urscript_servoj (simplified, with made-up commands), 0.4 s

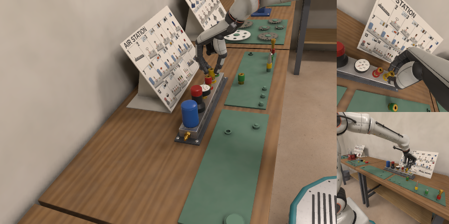R joints 14 6 97 -10 48 -17, 663 -121 90, -1 0 -100, 98 -19 -1, 16, tips 21 48 176, 34 85 177, 8 85 177, -14 58 83, -30 58 74. Torso joints 249. Base. Camera 396 801 598, 38 -72 -58, -92 -37 -13
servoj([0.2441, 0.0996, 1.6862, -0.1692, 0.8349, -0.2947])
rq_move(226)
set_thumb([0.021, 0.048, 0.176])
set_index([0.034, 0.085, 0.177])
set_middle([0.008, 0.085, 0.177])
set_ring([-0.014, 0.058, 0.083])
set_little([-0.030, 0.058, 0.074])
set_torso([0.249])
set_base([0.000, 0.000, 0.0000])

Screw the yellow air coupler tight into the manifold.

servoj([0.1177, 0.1112, 1.6728, -0.6741, 0.9637, 0.4644])
rq_move(253)
set_thumb([0.023, 0.067, 0.170])
set_index([0.032, 0.078, 0.175])
set_middle([0.008, 0.076, 0.174])
set_ring([-0.014, 0.061, 0.079])
set_little([-0.030, 0.059, 0.072])
